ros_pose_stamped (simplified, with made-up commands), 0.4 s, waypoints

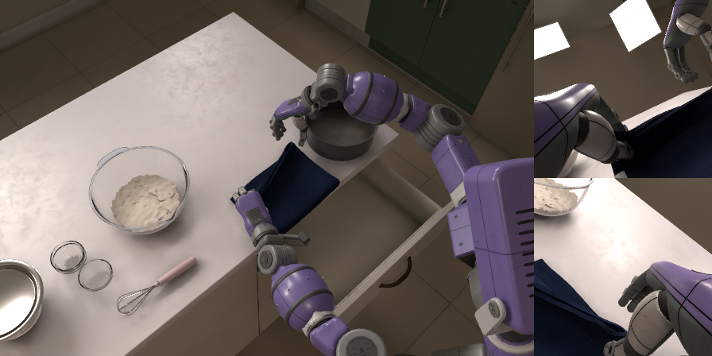R 491 -547 999, -7 18 -98, 90 -42 -14, 51, tips 15 14 125, 21 80 125, 4 80 125, -12 80 122. L 589 -385 949, 24 -69 -69, -44 55 -71, 1, tips 14 -39 126, 20 -54 127, 5 -54 126, -12 -49 120. Camera 510 310 2047, 3 -57 -82, -100 -5 0
right_pose: {position: {x: 0.4913, y: -0.5466, z: 0.9994}, orientation: {x: -0.843, y: -0.529, z: -0.019, w: 0.097}}
right_gripper: {position: 0.0509}
right_thumb: {thumb_x: 0.0154, thumb_y: 0.0140, thumb_z: 0.1245}
right_index: {index_x: 0.0209, index_y: 0.0799, index_z: 0.1254}
right_middle: {middle_x: 0.0042, middle_y: 0.0797, middle_z: 0.1251}
right_ring: {ring_x: -0.0124, ring_y: 0.0796, ring_z: 0.1216}
left_pose: {position: {x: 0.5890, y: -0.3851, z: 0.9488}, orientation: {x: -0.259, y: 0.881, z: -0.396, w: 0.018}}
left_gripper: {position: 0.0007}
left_thumb: {thumb_x: 0.0136, thumb_y: -0.0385, thumb_z: 0.1255}
left_index: {index_x: 0.0202, index_y: -0.0543, index_z: 0.1267}
left_middle: {middle_x: 0.0047, middle_y: -0.0540, middle_z: 0.1264}
left_ring: {ring_x: -0.0118, ring_y: -0.0492, ring_z: 0.1201}

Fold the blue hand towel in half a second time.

right_pose: {position: {x: 0.4913, y: -0.5466, z: 0.9993}, orientation: {x: -0.843, y: -0.529, z: -0.019, w: 0.097}}
right_thumb: {thumb_x: 0.0154, thumb_y: 0.0137, thumb_z: 0.1245}
right_index: {index_x: 0.0211, index_y: 0.0796, index_z: 0.1250}
right_middle: {middle_x: 0.0043, middle_y: 0.0800, middle_z: 0.1257}
right_ring: {ring_x: -0.0124, ring_y: 0.0798, ring_z: 0.1216}
left_pose: {position: {x: 0.5890, y: -0.3851, z: 0.9547}, orientation: {x: -0.259, y: 0.881, z: -0.396, w: 0.018}}
left_gripper: {position: 0.0371}
left_thumb: {thumb_x: 0.0151, thumb_y: -0.0162, thumb_z: 0.1241}
left_index: {index_x: 0.0211, index_y: -0.0760, index_z: 0.1259}
left_middle: {middle_x: 0.0043, middle_y: -0.0755, middle_z: 0.1252}
left_ring: {ring_x: -0.0120, ring_y: -0.0769, ring_z: 0.1220}
